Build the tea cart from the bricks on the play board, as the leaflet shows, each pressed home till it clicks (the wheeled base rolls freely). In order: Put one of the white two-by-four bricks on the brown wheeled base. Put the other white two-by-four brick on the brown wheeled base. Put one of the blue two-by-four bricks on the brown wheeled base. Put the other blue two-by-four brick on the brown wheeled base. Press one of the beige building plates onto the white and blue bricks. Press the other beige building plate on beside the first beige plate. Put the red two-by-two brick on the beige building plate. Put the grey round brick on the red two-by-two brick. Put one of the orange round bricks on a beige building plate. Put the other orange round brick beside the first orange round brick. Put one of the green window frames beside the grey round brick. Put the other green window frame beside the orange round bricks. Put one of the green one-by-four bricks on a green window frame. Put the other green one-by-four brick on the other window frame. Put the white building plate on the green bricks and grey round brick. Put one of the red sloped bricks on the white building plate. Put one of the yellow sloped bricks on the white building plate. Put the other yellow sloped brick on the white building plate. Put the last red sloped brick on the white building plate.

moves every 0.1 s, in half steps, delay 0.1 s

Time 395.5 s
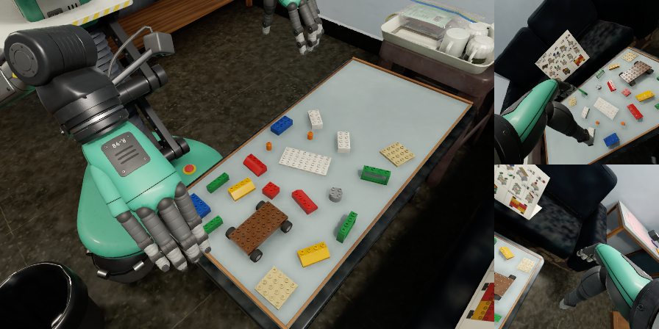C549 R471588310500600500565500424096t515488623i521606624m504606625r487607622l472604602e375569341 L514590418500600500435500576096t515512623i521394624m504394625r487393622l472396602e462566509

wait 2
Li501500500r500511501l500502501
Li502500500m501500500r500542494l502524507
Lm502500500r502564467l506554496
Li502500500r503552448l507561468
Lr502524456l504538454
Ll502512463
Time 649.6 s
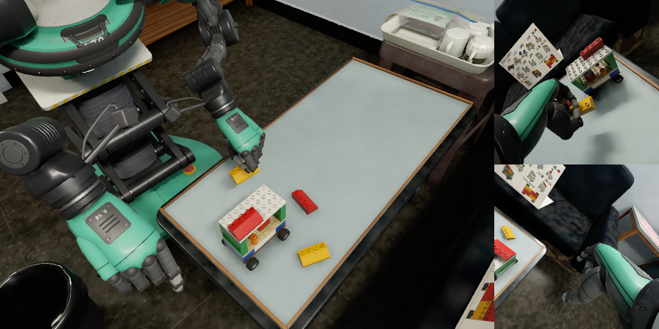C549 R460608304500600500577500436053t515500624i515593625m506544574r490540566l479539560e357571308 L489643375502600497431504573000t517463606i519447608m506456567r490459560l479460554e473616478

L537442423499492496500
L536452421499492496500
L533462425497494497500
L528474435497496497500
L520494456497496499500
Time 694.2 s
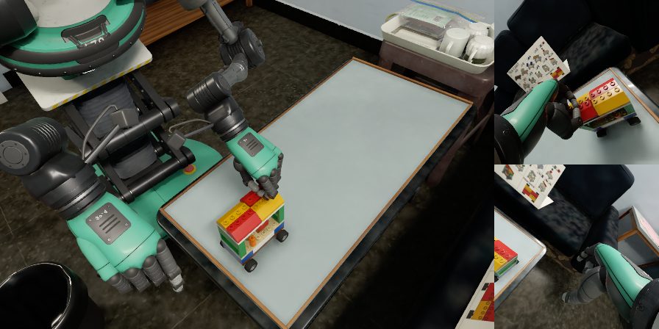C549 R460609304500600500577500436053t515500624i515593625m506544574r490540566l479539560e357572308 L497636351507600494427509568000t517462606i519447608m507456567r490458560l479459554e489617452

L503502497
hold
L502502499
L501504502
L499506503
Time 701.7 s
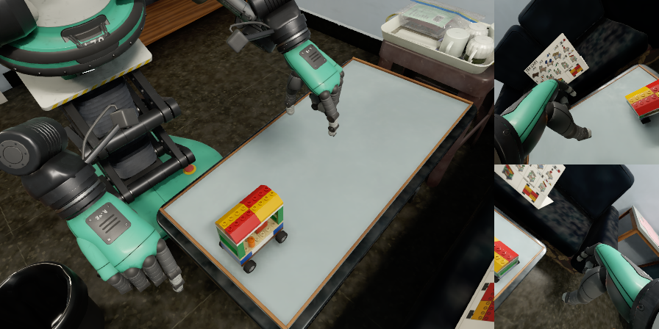C549 R460608304500600500577500436053t515500624i515593625m506544574r490540566l479539560e357571308 L523605371500600500428500569055t515501624i515406625m506456574r490459566l478461560e505605458

hold
hold
hold
hold
hold
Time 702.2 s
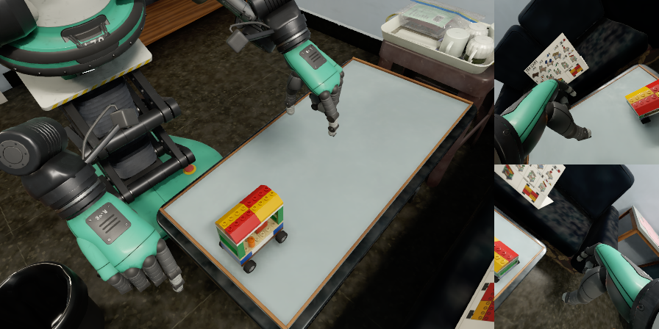C549 R460609304500600500577500436053t515500624i515593625m506544574r490540566l479539560e357571308 L523605371500600500428500569055t515501625i515406625m506456574r490459566l478461560e505605459

done
